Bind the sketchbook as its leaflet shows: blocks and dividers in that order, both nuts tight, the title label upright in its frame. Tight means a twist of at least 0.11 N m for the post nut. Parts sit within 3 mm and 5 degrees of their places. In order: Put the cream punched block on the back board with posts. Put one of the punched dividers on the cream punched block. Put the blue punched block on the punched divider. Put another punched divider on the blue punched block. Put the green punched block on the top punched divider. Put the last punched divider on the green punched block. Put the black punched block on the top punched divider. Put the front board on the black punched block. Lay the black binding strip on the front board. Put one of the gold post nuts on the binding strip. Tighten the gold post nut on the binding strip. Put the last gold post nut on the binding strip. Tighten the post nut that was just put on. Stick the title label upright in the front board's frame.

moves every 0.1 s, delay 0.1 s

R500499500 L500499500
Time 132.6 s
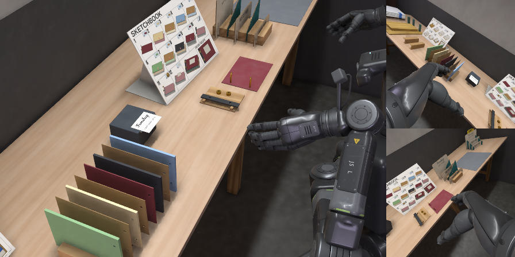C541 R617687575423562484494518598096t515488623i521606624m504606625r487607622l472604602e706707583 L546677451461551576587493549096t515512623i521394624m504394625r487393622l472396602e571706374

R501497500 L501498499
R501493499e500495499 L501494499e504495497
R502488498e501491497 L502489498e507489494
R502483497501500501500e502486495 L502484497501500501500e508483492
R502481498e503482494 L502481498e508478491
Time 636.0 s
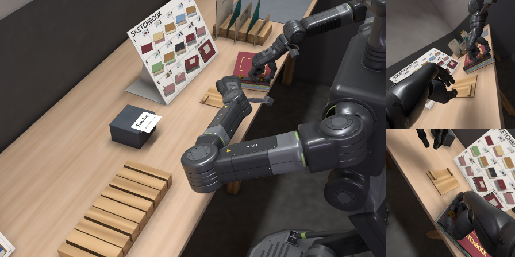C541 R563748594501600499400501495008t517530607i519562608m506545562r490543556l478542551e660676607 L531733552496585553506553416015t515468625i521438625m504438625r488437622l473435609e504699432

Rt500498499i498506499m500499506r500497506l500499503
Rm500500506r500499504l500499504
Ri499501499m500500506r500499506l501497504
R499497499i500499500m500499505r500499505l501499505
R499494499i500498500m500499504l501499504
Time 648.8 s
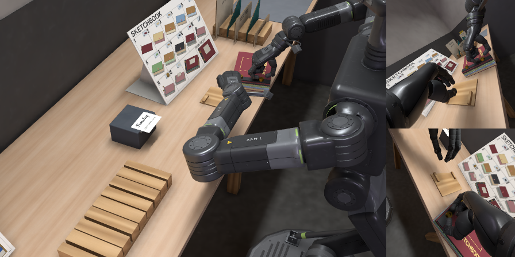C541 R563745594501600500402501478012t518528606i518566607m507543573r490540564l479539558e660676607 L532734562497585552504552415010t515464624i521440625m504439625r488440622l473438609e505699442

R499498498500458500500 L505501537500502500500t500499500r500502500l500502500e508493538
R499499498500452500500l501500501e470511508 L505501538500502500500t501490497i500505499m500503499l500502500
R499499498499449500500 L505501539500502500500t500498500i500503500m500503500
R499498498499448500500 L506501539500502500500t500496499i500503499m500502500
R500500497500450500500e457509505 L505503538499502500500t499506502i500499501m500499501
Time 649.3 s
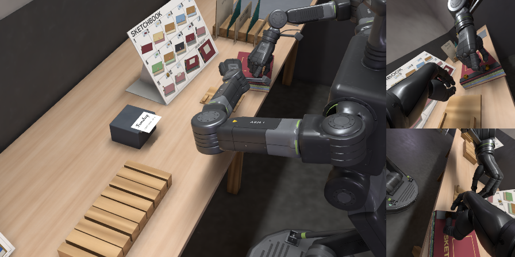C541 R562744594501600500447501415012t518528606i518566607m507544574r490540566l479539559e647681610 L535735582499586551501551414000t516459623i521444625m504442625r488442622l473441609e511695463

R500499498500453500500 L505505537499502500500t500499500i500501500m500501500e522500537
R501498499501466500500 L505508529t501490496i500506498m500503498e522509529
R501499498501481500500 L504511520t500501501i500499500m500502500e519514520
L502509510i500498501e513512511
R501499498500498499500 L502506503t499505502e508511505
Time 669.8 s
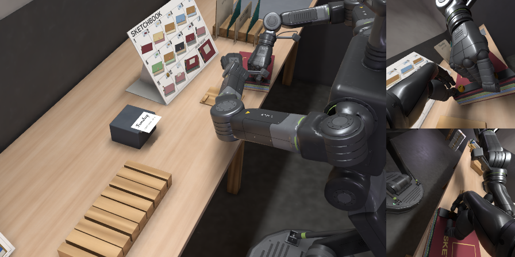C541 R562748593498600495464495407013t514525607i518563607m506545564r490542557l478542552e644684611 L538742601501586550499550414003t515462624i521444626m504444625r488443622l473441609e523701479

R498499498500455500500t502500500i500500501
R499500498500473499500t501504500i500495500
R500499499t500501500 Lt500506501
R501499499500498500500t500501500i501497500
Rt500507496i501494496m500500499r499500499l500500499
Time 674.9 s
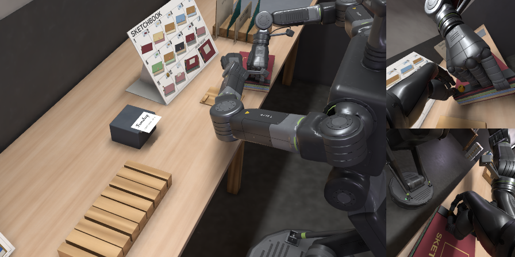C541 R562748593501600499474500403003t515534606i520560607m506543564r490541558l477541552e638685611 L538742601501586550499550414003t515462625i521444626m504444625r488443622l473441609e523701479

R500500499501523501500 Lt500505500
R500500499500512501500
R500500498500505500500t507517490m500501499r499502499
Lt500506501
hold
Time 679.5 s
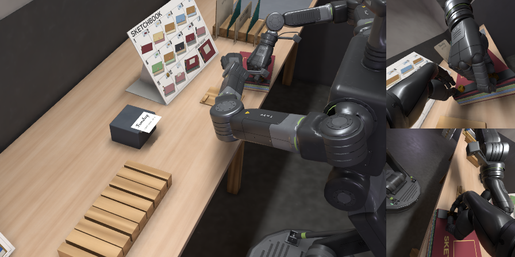C541 R562748593501600499445500417004t515533606i518560608m506545563r490542556l477542551e646683610 L538742601501586550499550414003t515462625i521444626m504444625r488443622l473441609e523701479

Rt499499500l500500501
Rt500498500i500502500l501500500
R499500499t500497500i500503500l500500499 Lt500507501
Rt499496501i499504500
Rt501495500i499504500m500499505r500499502l501498502
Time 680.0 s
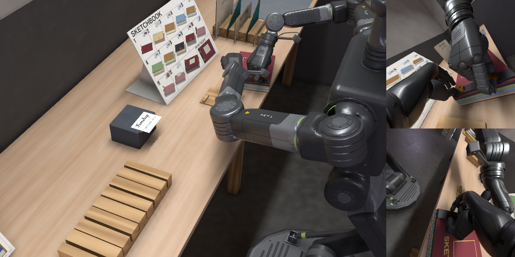C541 R562748593501600499445500417008t515530606i518563608m506545563r490541556l477542551e646683610 L538742601501586550499550414003t515462624i521444626m504444625r488443622l473441609e523701479

Rt502497500m500498507r500499506l502497504
Rt503498500m500498507r500500505l501499504
Rt502500500i500501500m500500506r500500503l501498503 Lt500508502i500499500m500499500r500499500l500499500
R500496499m500501504r500501504l501498503 L499494496t500509502i500498500m500498500l500498500
R500493499m500501503l501499503 L498484492i500499500m500499500l500499500
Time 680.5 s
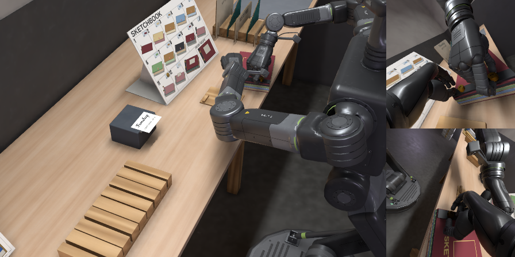C541 R562748593501600500445500417013t517527607i517566608m506543572r490540562l478539556e646683610 L538742601501586550499550414004t515463624i521443626m504443625r488442622l473441609e523701479

R500487499r500501503 L493475480500498500500t500509501i500497500m500497500r500498500l500498500
R500481498r500500502 L489470464500494500500t500497499i500499500m500499500r499500500l499500500
R500478498l500500501 L484474452499492500500t500497499i500497500m500497500r500497500l500497500
R500477498l500500501 L483480447499491500500t500495499i500499500m500499500r500499500l500499500e479503456
R497479498499500501500 L483484446499491500500t500501499i500496500m500496500r500496500l500496500
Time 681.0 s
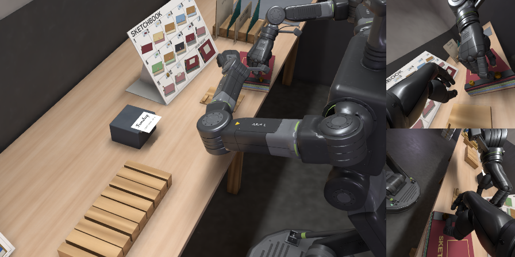C541 R561740593501600500445500417013t517527607i517567608m506543574r491540566l479539559e647681610 L532730585496587549506550413013t515468625i521440626m504440625r487440622l472438609e514701466

R493481497497500502500 L483485447499491499500t500499500i500499500m500499500r500499500l500499500
R489483497496500503500 L482486446499491499500t500504500i500496500m500496500r500496500l500496500
R486484496495499503500 L482486447499492500500t500501500i500499500m500499500r500499500l500499500e488496454
R485486495495499503500e488499502 L482486446499492500500t500504500i500496500m500496500r500496500l500496500e490492454
R484486495495499503500 L482486446499491500500e493491453
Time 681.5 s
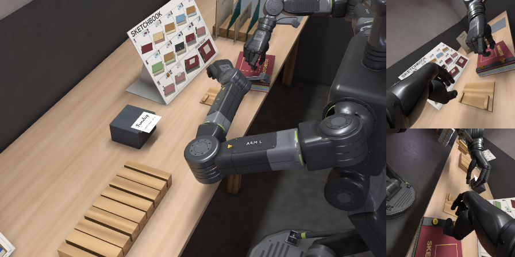C541 R556731592496600493445492417013t517527607i517567608m506543574r491540566l479539559e645681611 L522723558489587547520549415018t515470625i521437626m504436625r488436622l473434610e506702442

R484486495495499504500 L482486446499491499500
R484487495494499504500 L482486445498491499500
R485487495494499504500 L482486445498491499500
R485487496495499503500 L483485447499491500500
R485486496495500503500 L483486447499491500500e508484451
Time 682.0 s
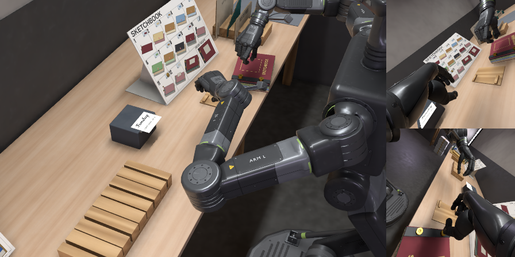C541 R548725590490598483448480417013t517527607i517567608m506543574r491540566l479539559e639681612 L512716530482588543535547419023t515472625i521434626m504434625r488434622l473432609e505697416

R484486495494500504500 L482486446499491499500e511479448
R485487495494499504500 L484487452499493499500
R485487495495499504500 L487489461499494500500
R486487496496499503500 L492493476499496500500
R488490497496499502500 L497497489
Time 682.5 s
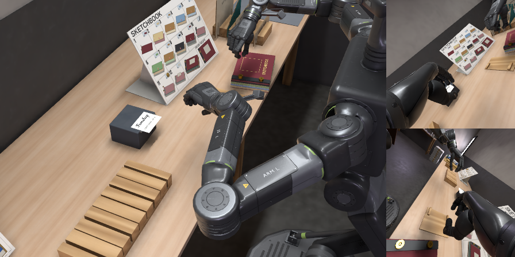C541 R539718587484595473450469419013t517527607i517567608m506543574r491540566l479539559e632683612 L504710506476589540545546424023t515472625i521434626m504434625r488434622l473432609e511689392

R493494498
R498498499499500501500
hold
R501499499
hold
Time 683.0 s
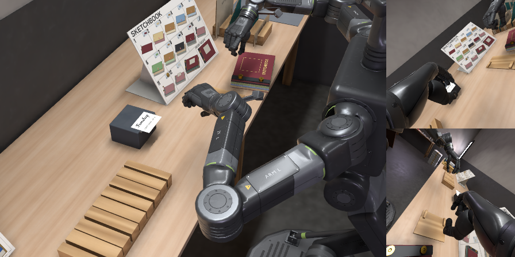C541 R537716587483594470451466420013t517527607i517567608m506543574r491540566l479539559e629683612 L504710505476589539546546424023t515472625i521434626m504434625r488434622l473432609e512688390

hold
hold
L499499499
hold
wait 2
B500499500
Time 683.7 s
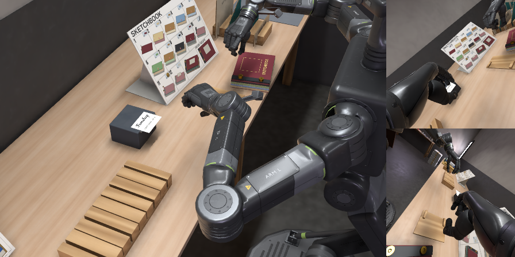C541 R536716587483594470451466420013t517527607i517567608m506543574r491540566l479539559e629683612 L503710505476589539546546424023t515472625i521434626m504434625r488434622l473432609e512688390

B498492498
B495482495
L503499502 B492470492
B489460489
B487451486
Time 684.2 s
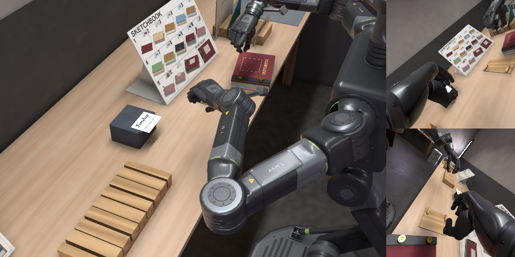C541 R544716594483594471450466420013t517527607i517567608m506543574r491540566l479539559e635683617 L509710513477589540545546423023t515472625i521434626m504434625r488434622l473432609e516688396

B485445485
B484441484
B484441484
B484442484
B485446485
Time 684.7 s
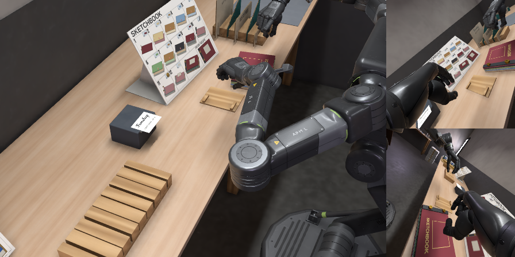C541 R572716622481594472446466423013t517527607i517567608m506543574r491540566l479539559e663683638 L532710543479589541540546421023t515472625i521434626m504434625r488434622l473432609e531688424

B487452486
B489459488
B492469492
B495481495
B498492498
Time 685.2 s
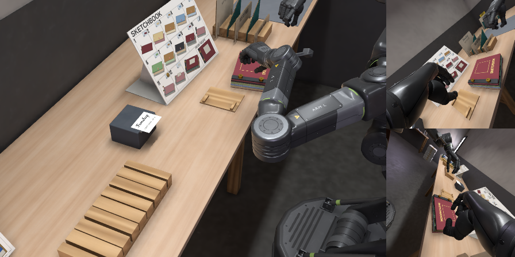C541 R593716641479594472442465426013t517527607i517567608m506543574r491540566l479539559e686683654 L551709564481589541537546419023t515472625i521434626m504434625r488434622l473432609e545688446

hold
hold
hold
hold
hold
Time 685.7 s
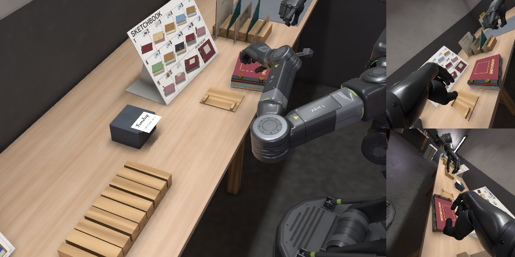C541 R593716641480594473442466426013t517527607i517567608m506543574r491540566l479539559e688683655 L551710564481589542537546419023t515472625i521434626m504434625r488434622l473432609e546688448

hold
hold
hold
hold
L498497500501500501500
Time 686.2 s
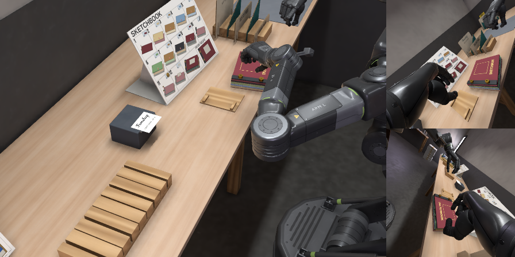C541 R594716641480594473442466426013t517527607i517567608m506543574r491540566l479539559e689683655 L551710564481589542537546419023t515472625i521434626m504434625r488434622l473432609e546688448

L495494502503501504500
L490490504505501507500
L486486505506501510500
L482482505507502513500
L479478505508503516500
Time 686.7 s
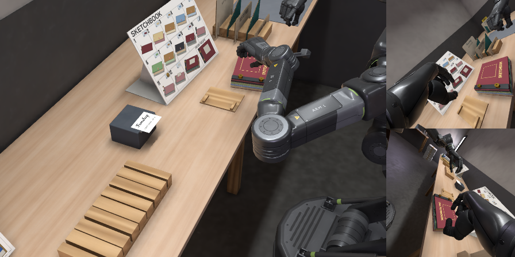C541 R594716641480594473442466426013t517527607i517567608m506543574r491540566l479539559e689683655 L546705566472583548529555422024t515472625i521434626m504434625r488434622l473432609e547689448

L478475505509503519500e502498495
L477472504509504523500e502497494
L477472503508505526500e503500494
L478472501507505529500e504503493
L480473499505506532500e504502493
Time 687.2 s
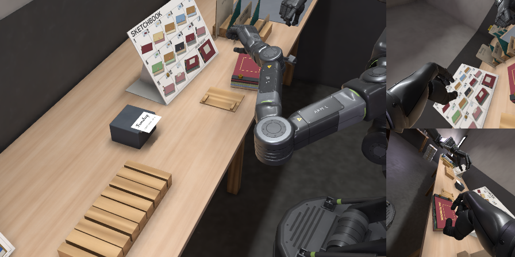C541 R594716641480594473442466426013t517527607i517567608m506543574r491540566l479539559e689684655 L533691570448559562498572430024t515472625i521434626m504434625r488434622l473432609e548688445

L482477496502506534500e504500492
L483482495499506536500
L486488494495507538500
L486496492491507539500
L485504490487506539500
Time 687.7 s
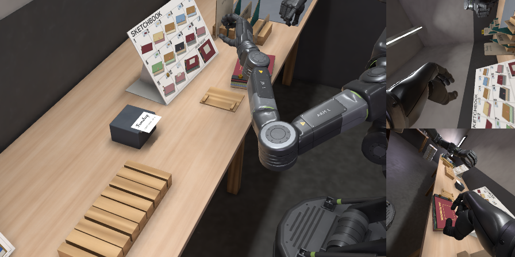C541 R594716641480594473442466426013t517527607i517567608m506543574r491540566l479539559e689684655 L523680568430520569448552433024t515472625i521434626m504434625r488433622l473432609e550689441

L484513488483505538500
L481521485480505537500e505497491
L477528481477504535500e505501493
L472535476473502532500e505500492
L468537471471501531500e505497491
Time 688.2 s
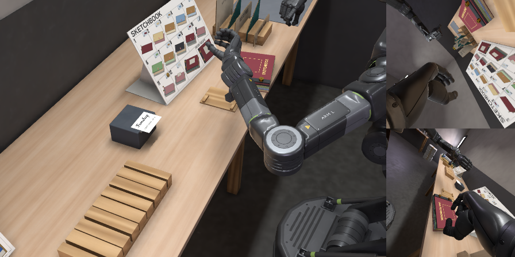C541 R594716641480594473442466426013t517527607i517567608m506543574r491540566l479539559e689683655 L513690561432497573428483433024t515472625i521434626m504434625r488434622l473432609e552689437

L464537466470499528500e505498492
L462537461469498525500e504498494
L461535456469497521500e504498494
L461531452469496518500e503497495
L463526450470495516500e503498495
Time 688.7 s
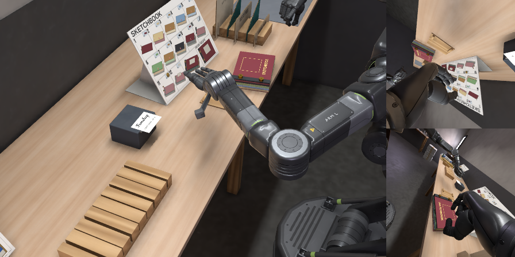C541 R594716641480594473442466426013t517527607i517567608m506543574r491540566l479539559e689683655 L494710541431506572451423459024t515472625i521434626m504434625r488434622l473432609e555688433

L466521450472494514500e504498494
L470516453475494511500e503498496
L474512456478494509500e502498497
L480508462482494507500e502499497
L484505467485495506500e502499497
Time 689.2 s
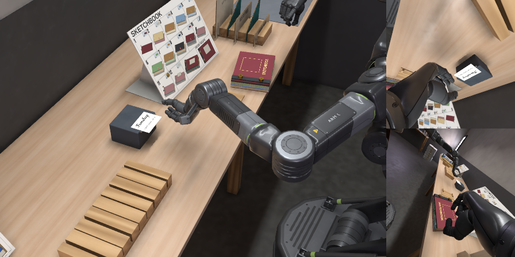C541 R593716641480594473442466426013t517527607i517567608m506543574r491540566l479539559e689683655 L477720516422520559473404496024t515472625i521434626m504434625r488434622l473432609e557687430

L488502475488496504500e501500499
L493502483492497502500
L497500492
hold
hold
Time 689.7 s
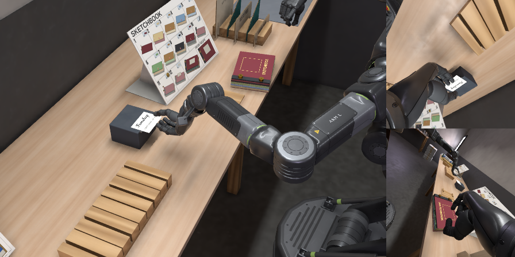C541 R593716641480594473442466426013t517527607i517567608m506543574r491540566l479539559e689683655 L472722506418524552478403510024t515472625i521434626m504434625r488434622l473432609e557686429

hold
hold
hold
L502499501
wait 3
Lt500501500i500499500
Lt500507501i500491502m500507495r500503498
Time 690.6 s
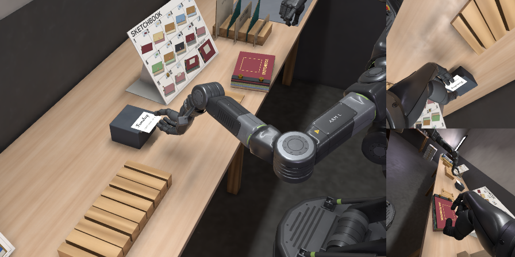C541 R593716641480594473442466426013t517527607i517567608m506543574r491540566l479539559e689683655 L472722507418524552477403509024t515472625i521434626m504434625r488434622l473432609e557686429

Lt500521502i498477502m501518481r501517488l502509496
L501498500t500532500i495470500m502523462r502527467l506525483
Lt500531497i494471496m502513459r502523457l507529464
Lt500520496i496483496m501505473r501508460l504517461
Lr500499479l500504471
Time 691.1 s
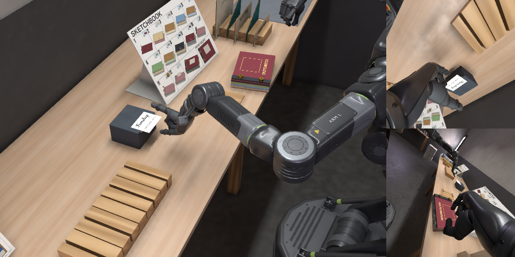C541 R593716641480594473442466426013t517527607i517567608m506543574r491540566l479539559e689683655 L472722507418524552477403509058t515503626i516402626m506457587r490461589l478457591e557686429

Lm500500495l500500488
Lm500499497r500499497
Ll501500498
Rt500500501i500501502m500500501
Rt501494509i499509511m499501512r499500503l500500501
Rt500481517i500523517m498511532r499501525l502496512 Ll500500499
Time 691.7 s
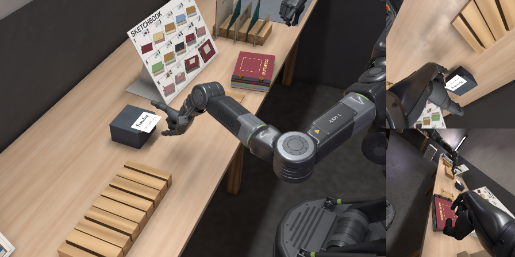C541 R593716641480594473442466426013t517527607i517567608m506543574r491540566l479539559e689683655 L472722507418524552477403509071t515512623i515395624m506457574r490460566l479461561e557686429

Rt500470515i501531513m498539546r497526550l499510539 Ll500500499
Rt498470507i504524505m498559536r497553550l493542547
Rt499479500i504512500m500550517r498563527l491563529
Rt498490499i503506499m500523502r500535507l494550505
Rm500509499r501516498l499527493
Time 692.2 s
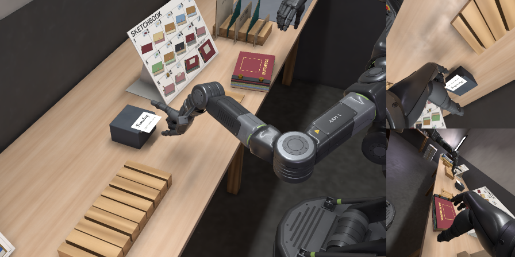C541 R593716641480594473442466426096t516490624i520603625m504601626r487596623l472587609e689683655 L472722507418524552477403509071t515512623i515395624m506457574r490460566l479461560e557686429

Rm500504500r500508499l501510495
R499500500t500504501i500498501m500497500r500501499l501490503 L501500500t500493502i500502501
R487503501t500507501i500495501r500497499l500499501 L501505500t500487502i500507502
R472507502t500509501l500500501 L501510500t500484501i500511501
R457510503i500495500m500495500r500496500l500500501 L500513500i500513501
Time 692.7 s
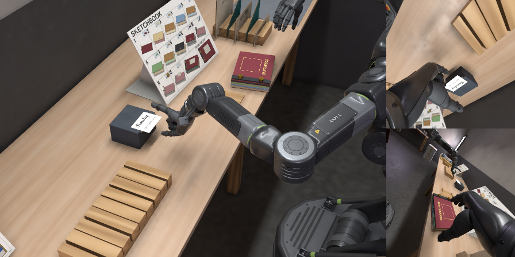C541 R590717641480594473442466426092t515494624i521600626m504601625r488601622l472597606e686684655 L472723507418524552477403509060t515503625i515400625m506457574r490460566l479461560e557687429

R450512504t500505500i500496500m500495500r500494500l500498501 L500513499t500491500i500511500
R447513505t500505500i500496500m500495500l500497501 L500509499t500490500i500511500
R447512505t500505500i500496500m500495500r500495500l500495502e442503488 Lt500487500i500511500
R456509503501500501500t500505500m500495500r500494500l500495502e449499487 L501499500t500489500i500511500
R467507502t500505500i500497500m500495500l500494501 Lt500491500i500511500
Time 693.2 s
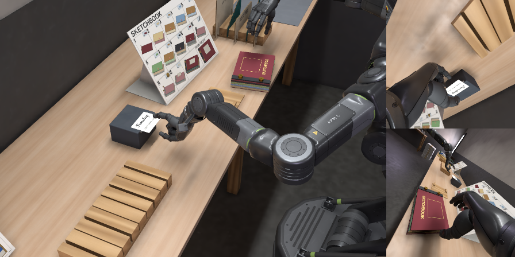C541 R566723644480594472442466426078t515502624i521594626m504595625r488594621l473593608e659688652 L472728507418524552477403509035t515487625i515417626m506457574r490460566l479461560e557688429

R482504502t500505500i500497500m500495500r500495500l500495500 Lt500491500i500512500
R493501502t500505500i500496500m500495500r500495500l500496500 Lt500492500i500506500
R499499501t500505500m500495500r500495500l500495500 Lt500496500i500506500
Rt500504500i500496500m500495500r500495500l500495500 Lt500498499i500505499l500500499
Rt500504500m500495500r500495500l500495500 Lt501491497i501512497m500500498r500500498l500499498
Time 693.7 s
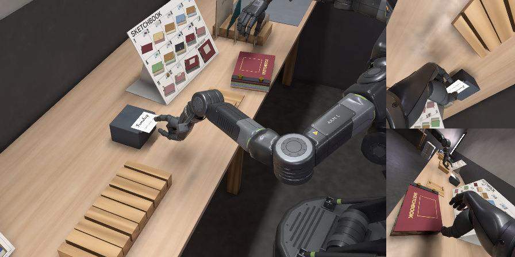C541 R556726644479594473443466426062t515510624i521589626m504586625r488585621l473583609e648688648 L472728507418524552477403509015t515474625i515432626m506457574r490460566l479461560e558688429

Rt500504500i500496500m500495500r500495500l500495500 L501499500t500499500i500501500m500499500r501500500l500500499
Rt500504500i500496500m500495500r500495500l500495500 Lm500500501r500500501
R501499501t500504500i500496500m500495500r500495500l500495500 Lm500500501
Rt500504500i500496500m500495500r500495500l500495500
Rt500504500i500496500m500495500r500495500l500495500
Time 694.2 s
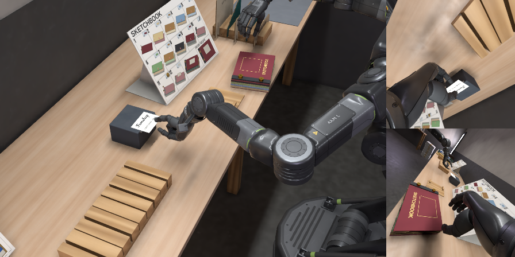C541 R556726644479594473443466426050t515516624i521583626m504578625r488577621l473575609e648688648 L472728507418524552477403509012t515472625i515434626m506456574r490460566l478461559e558688429

Rt500504500i500496500m500495500r500495500l500495500
Rt500504500i500495500m500495500r500495500l500495500
Rt500504500i500495500m500495500r500495500l500495500
Rt500504500i500494500m500495500r500495500l500495500
Rt500504500i500494500m500495500r500495500l500495500
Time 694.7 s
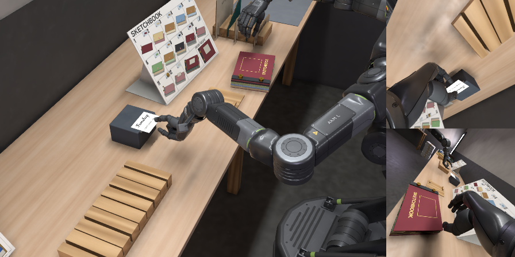C541 R556726644479594473443466426036t515521624i521575626m504570625r488569621l472567609e647688648 L472728507418524552477403509012t515473625i515434626m506456574r490460566l478461559e558688429

Rt500504500i500494500m500495500r500495500l500495500
R502499500t500504500i500494500m500495500r500495500l500495500
R503498501t500505500i500494500m500495500r500495500l500496500
Rt500505500i500494500m500495500r500495500
Rt500505500i500494500m500495500r500495500
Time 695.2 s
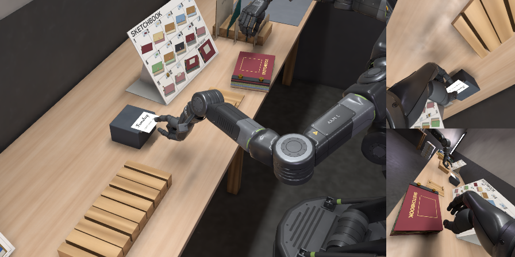C541 R556726645479594473443466426021t515528624i521566626m504562625r488561621l472559609e648688648 L472728507418524552477403509012t515473625i515434626m506456574r490460566l478461559e558688429

Rt500505500i500493500m500495500
Rt499505500i500493500
Rt499505500
Rt500503499i500497499m500499500 L501500500500500501500
Rt500502500i500499499 L499509501502500506500
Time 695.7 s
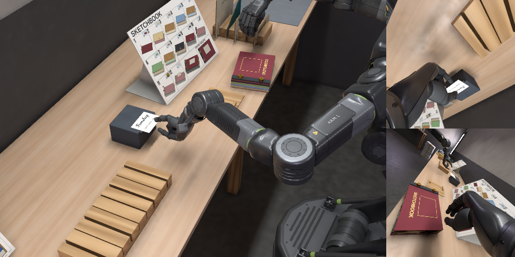C541 R556725645479594473443466426006t515535624i521557626m504556625r488557621l472559609e648688648 L472728507418524552477403509012t515473625i515434626m506456574r490460566l478461559e558688429

Rt500502500 L496520503505500512500
L495525504506500515500
Rt500501500 L495523505506501514500
L493515506504501509500
L490507508502500505500
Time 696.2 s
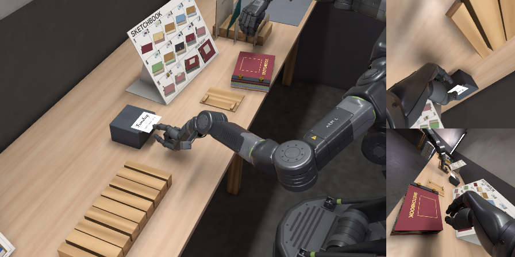C541 R556725645479594473443466426003t515537624i521556625m504556625r488557621l472559609e648688648 L469737508415505553496400502012t515473625i515434626m506456574r490460566l478461559e559693429

L487501510
L487499509
L492498506
L498499502
hold
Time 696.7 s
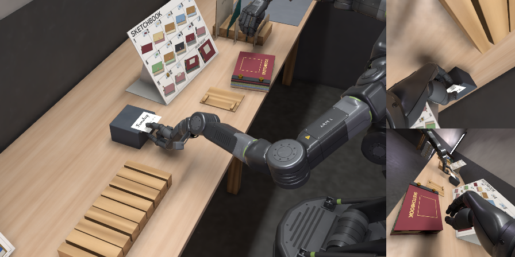C541 R556726645479594473443466426004t515537624i521556625m504556625r488557621l472559609e648688648 L463739512415500553500400500012t515473625i515434626m506456574r490460566l478461559e557697434

Lt500497500i500503500
Lt500494500i500506500
Lt500494500
Lt500495500i500506500
Lt500495500i501506500
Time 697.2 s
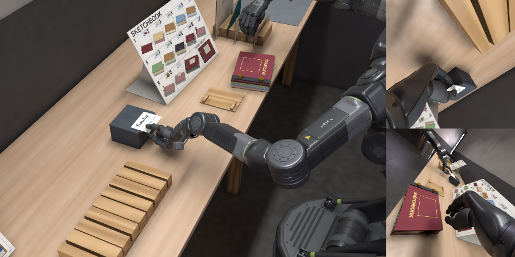C541 R556725645479594473443466426004t515537624i521556625m504556625r488557621l472559609e648688648 L463739512415500553500400500004t515467625i515440626m506456574r490460566l478461559e556698434

Lt500495500i501506500
Lt500495500i501506500
Lt500495500i501505500
Lt500495500i500504499
Lt501495498i501507498r500500499
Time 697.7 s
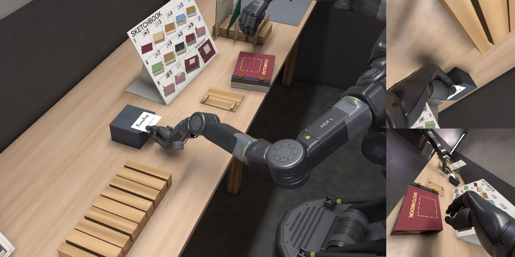C541 R556725645479594473443466426004t515537624i521556625m504556625r488557621l472559609e648688648 L463739512415500553500400500000t515461625i517447626m506456574r490460566l478461559e556698434

Lt501490496i502512496m500500497r500500497l501499498
Lt501485494i503517494
Lt501485494m500500497r500500497l501499497
Lt501485494m500500497r500500497
Lm500500497l501500498
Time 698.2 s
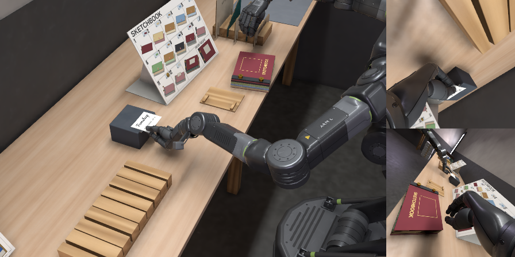C541 R556726645479594473443466426004t515537624i521556625m504556625r488557621l472559609e648688648 L463739512415500553500400500000t515460624i518449625m506456571r490460563l479460556e556698434

Lm500500497r500500497l500500498
Lm500500497l500500498
Lm500500497r500499497l500500498
L502498499
Lm500500497r500499497l500499498
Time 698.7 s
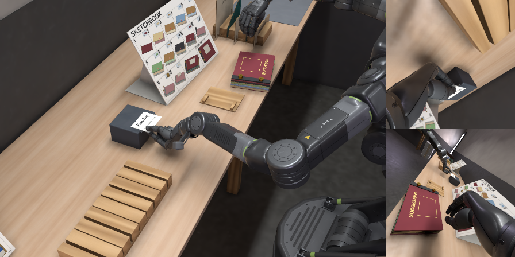C541 R556725645479594473443466426004t515537624i521556625m504556625r488557621l472559609e648688648 L463739512415500553500400500000t515459624i518450625m506456566r490459559l479460553e556698434

hold
hold
L501497499498500496500t502485494m500499499r500499499l500499499
L501496499496500491500
L501495499495500489500
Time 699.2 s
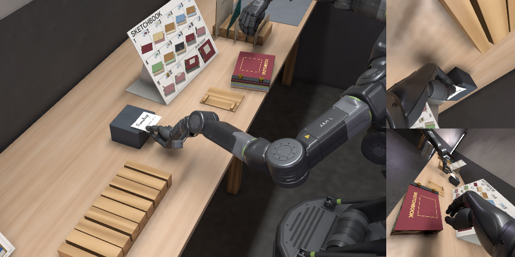C541 R556725645479594473443466426004t515537624i521556625m504556625r488557621l472559609e648688648 L463739512415504553496400502000t515459624i518450625m506456563r490458556l478459551e556697435

L501495499495500489500
L500495499495500489500
R501499499 L500495499495500489500
L500495499495500489500t503486495r499499500
L500495500495499489500
